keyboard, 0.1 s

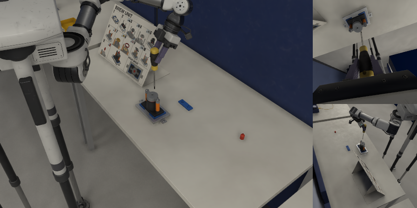R -3 685 1058, -46 86 -24, 48 1 -88, 33. Base. Camera 988, 0 66 75, 100 0 0

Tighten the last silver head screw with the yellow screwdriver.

> d3 f5 s5 q3 x33
